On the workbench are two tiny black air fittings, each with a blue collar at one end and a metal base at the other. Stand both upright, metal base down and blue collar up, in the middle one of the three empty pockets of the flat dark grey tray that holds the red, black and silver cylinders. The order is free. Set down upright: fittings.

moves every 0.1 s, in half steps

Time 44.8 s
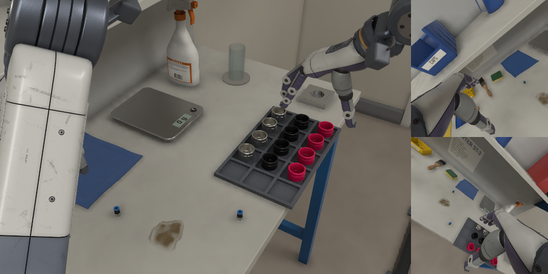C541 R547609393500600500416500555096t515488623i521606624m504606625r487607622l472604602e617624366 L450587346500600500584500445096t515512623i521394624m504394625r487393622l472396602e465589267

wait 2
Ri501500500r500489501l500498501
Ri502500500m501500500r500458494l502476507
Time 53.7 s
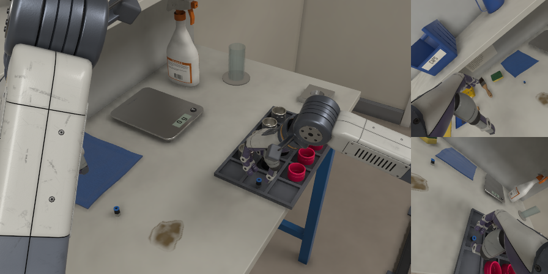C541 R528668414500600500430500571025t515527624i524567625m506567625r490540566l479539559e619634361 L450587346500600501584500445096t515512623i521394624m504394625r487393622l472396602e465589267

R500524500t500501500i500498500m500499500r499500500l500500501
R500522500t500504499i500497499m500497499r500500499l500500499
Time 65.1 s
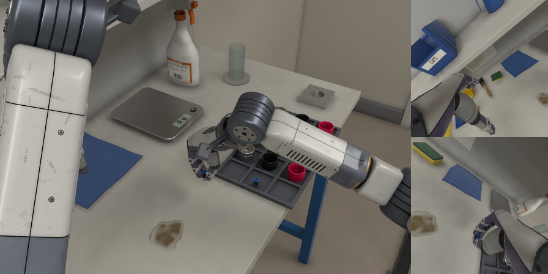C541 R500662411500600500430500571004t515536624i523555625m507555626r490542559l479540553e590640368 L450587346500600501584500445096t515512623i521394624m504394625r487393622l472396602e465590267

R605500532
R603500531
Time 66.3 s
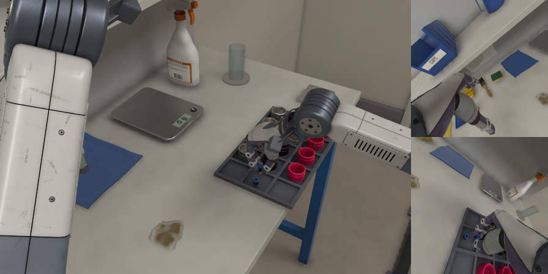C541 R530667419500600500430500571004t515536624i523555625m507555626r490542560l478540554e619630363 L450587346500600500584500445096t515512623i521394624m504394625r487393622l472396602e465590267

hold
hold
R500510497
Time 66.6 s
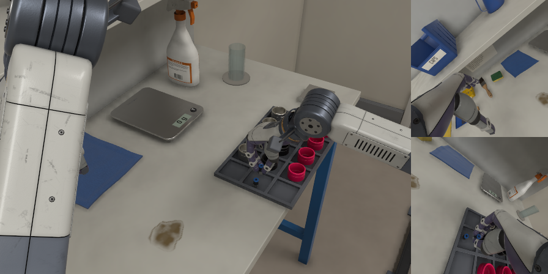C541 R530667419500600500430500571004t515536624i523555625m507555626r490542560l478540554e619630363 L450587346500600501584500445096t515512623i521394624m504394625r487393622l472396602e465590267

R498520496t499505499i500499500
R498526496
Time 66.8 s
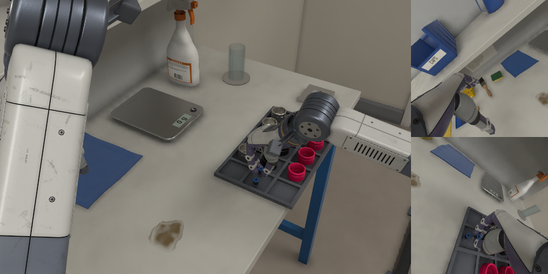C541 R529669419500600500430500571004t515536624i524555625m507555626r490542560l478540554e619631362 L450587346500600501584500445096t515512623i521394624m504394625r487393622l472396602e465590267

R498524499
R500518500
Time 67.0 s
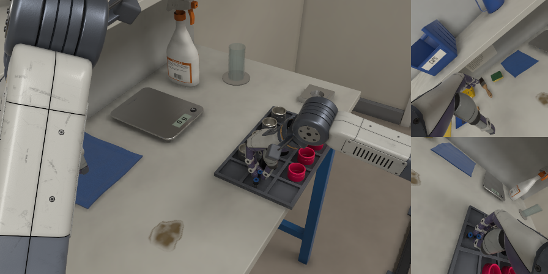C541 R529672419500600500430500571004t515536624i524555626m507555626r490542560l478540554e619632362 L450587346500600500584500445096t515512623i521394624m504394625r487393622l472396602e465589267

R502512501
R502506501
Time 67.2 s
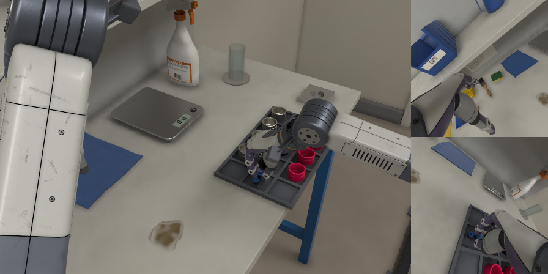C541 R529673419500600500430500571004t515536624i524555626m507555626r490542560l478540554e619633362 L450587346500600501584500445096t515512623i521394624m504394625r487393622l472396602e465589267

R500504500t499504499
Rt500501500i500499500m500499500
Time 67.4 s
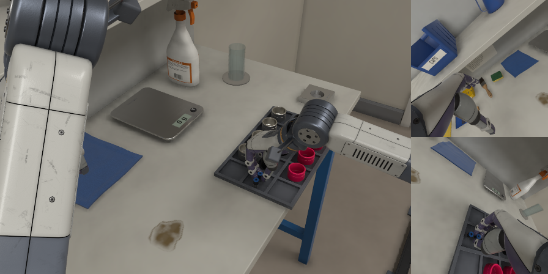C541 R529673419500600500430500571004t515536624i524555626m507555626r490542560l478540554e619633362 L450587345500600501584500445096t515512623i521394624m504394625r487393622l472396602e465589267

Rt500499500i500501500m500501500
Rt500497500i500504500m500504500
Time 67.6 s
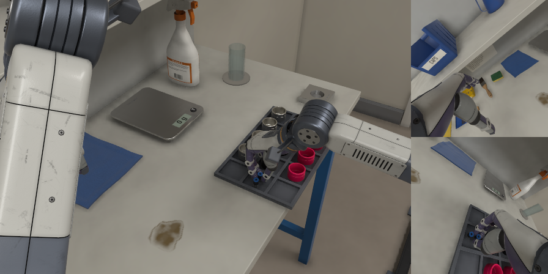C541 R529673419500600500430500571006t515534625i524555626m507556626r490542560l478540554e619633362 L450587346500600501584500445096t515512623i521394624m504394625r487393622l472396602e465590267

Rt500496500i500506500m500505500
Rt500496500
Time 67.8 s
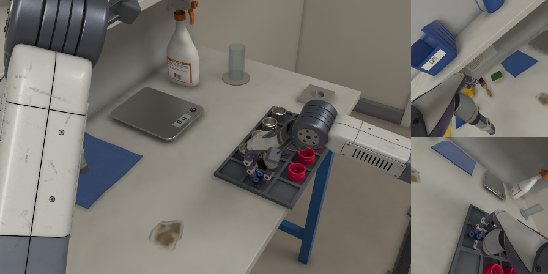C541 R529673419500600500430500571012t515532625i524559626m507559626r490542560l478540554e619633362 L450587346500600500584500445096t515512623i521394624m504394625r487393622l472396602e465590267

Rt500499500i500503500m500504500r500500502l500500502
Rt500501500m500502499r500498503l501499504
